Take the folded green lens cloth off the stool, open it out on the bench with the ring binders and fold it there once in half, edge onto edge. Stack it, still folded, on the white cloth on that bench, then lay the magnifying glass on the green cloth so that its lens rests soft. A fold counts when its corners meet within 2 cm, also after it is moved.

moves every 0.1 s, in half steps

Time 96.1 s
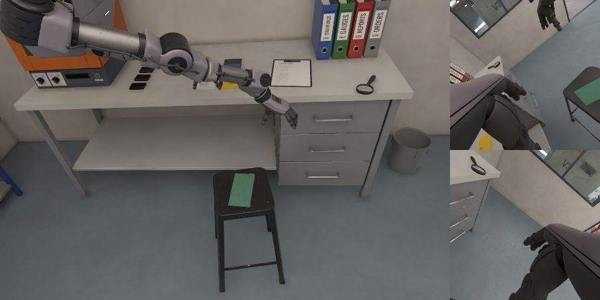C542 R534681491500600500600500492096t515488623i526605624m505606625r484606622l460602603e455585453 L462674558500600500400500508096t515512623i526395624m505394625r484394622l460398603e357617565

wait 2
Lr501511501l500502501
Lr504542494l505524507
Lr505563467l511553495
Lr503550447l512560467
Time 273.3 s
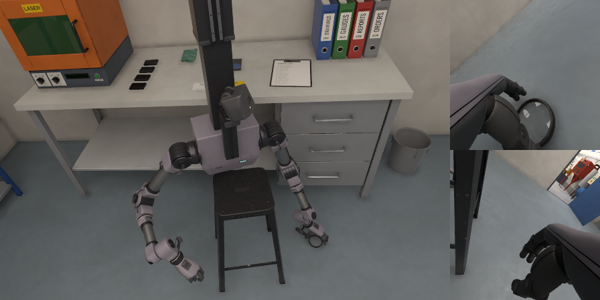C542 R431842418500600500589500455039t515520624i523573626m505574626r489540566l473538560e368792495 L602933510502600499406502533096t515512623i526395624m505394626r489460566l473462559e559810548

L501514502
L500512500
hold
hold
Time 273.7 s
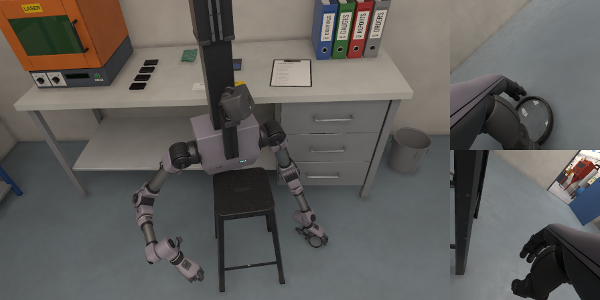C542 R431842418500600500589500455039t515520624i523573626m505574626r489540566l473538560e368792495 L602935510502600499406502533096t515512623i526395624m505394626r489460566l473462559e559811543

hold
hold
hold
hold
Lt500497501i499506501m500503500
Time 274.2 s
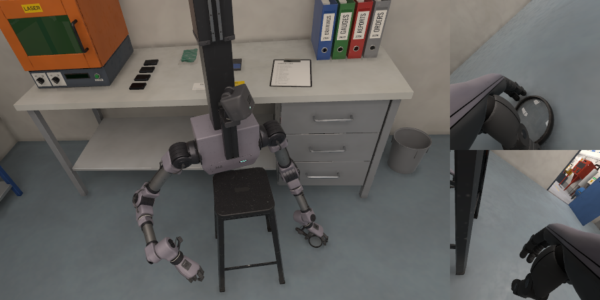C542 R431843419500600500589500455039t515520624i523573626m505574626r489540566l473538560e368792495 L602935510502600499406502533096t515512623i526395624m505394626r489460566l473462559e559811543

Lt500495501i499508501m500505499
hold
Lt500496501i500505500m500505500
Lt500494501i500505500m500506501
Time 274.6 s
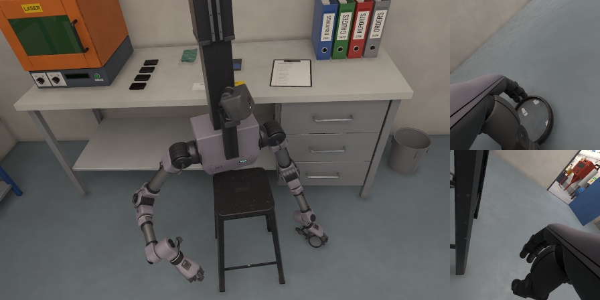C542 R431843419500600500589500455039t515520624i523573626m505574626r489540566l473538560e368792495 L601935510502600499406502533092t515508624i525404626m505400625r489460566l473462559e559811543

Lt500493501i500505500
Lt500494500i500505500m500505500
Lt500496500i500505500m500504500
Lt500501500i500499500m500504500
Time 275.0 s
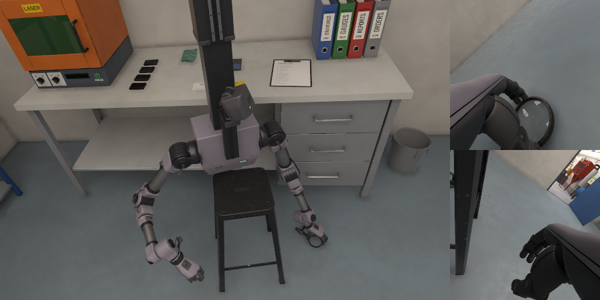C542 R431843418500600500589500455039t515520624i523573626m505574626r489540566l473538560e368792495 L602935510502600499406502533082t515504624i525409625m505405625r489460566l473462559e559811543

Li500499500m500505500
hold
Lm500505500
Lm500505500
Lm500505500
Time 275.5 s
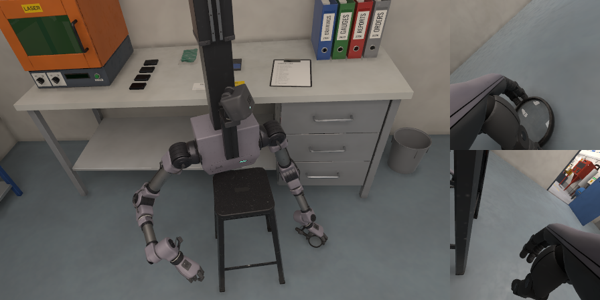C542 R431843418500600500589500455039t515520624i523573626m505574626r489540566l473538560e368792495 L602935510502600499406502533081t515505624i525408625m505410625r489460566l473462559e559811543

Lt500499500i500501500m500500499
Lt500485502i499507501m500505500r500500498l500500499
Lt501471501i499514500m500512498r500500497l500500497
Lt502461500i499518500m500517498r500500497
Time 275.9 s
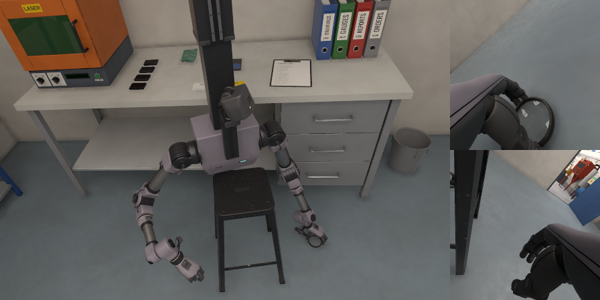C542 R431843419500600500589500455039t515520624i523573626m505574626r489540566l473538560e368792495 L601935510502600499406502533077t514503625i524411626m505412625r489460564l473462557e559811543

L500500500500500500500t502462499r500500497l500500497
Lt502461498i499517499m500517497r500500497l500500498
Lt503462498r500500497l500500498
Lr500500497l500500498
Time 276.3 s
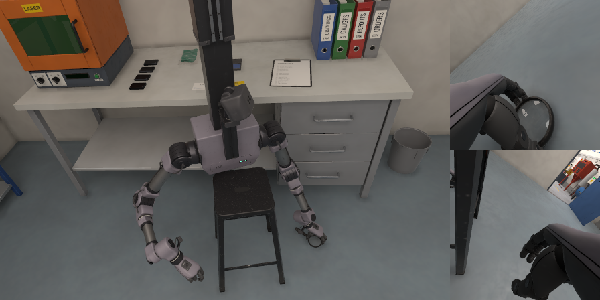C542 R431843419500600500589500455039t515520624i523573626m505574626r489540566l473538560e368792495 L601935510501600499406501533076t514502625i524410625m505412625r489460560l473462555e559811544

Lr500499497l500499498
L502498501
L502492501
L502486499t503463498r500499498l500499498
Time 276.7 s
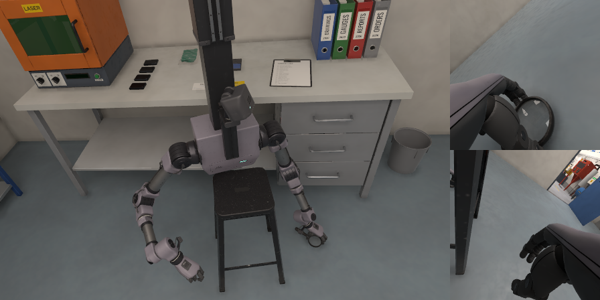C542 R431843418500600500589500455039t515520624i523573626m505574626r489540566l473538560e368792495 L601934510502600499406502533076t514502625i524410625m505412625r488459558l473461553e559811545

L502482501
L502478501
L502472501
L500468500
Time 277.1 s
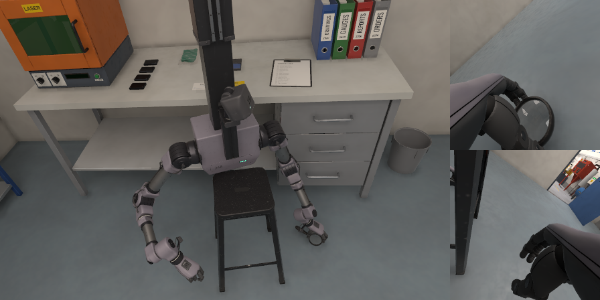C542 R431842419500600500589500455039t515520624i523573626m505574626r489540566l473538560e368792495 L602929510502600500406502533076t515502625i524410625m505412625r488458556l472461551e560809552

L500468500
L500476500
hold
hold
